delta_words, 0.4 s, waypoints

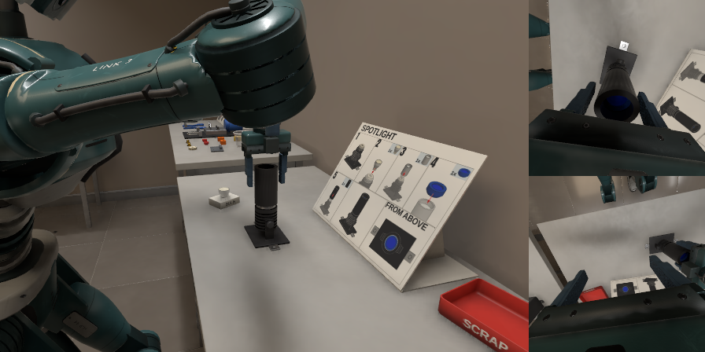R -7 88 577, 0 100 0, -33 0 94, 110. L 4 266 808, 0 100 0, 95 0 33, 73. Base. Camera 419, 0 30 95, 100 0 0

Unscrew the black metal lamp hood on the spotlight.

L right 0 cw 20
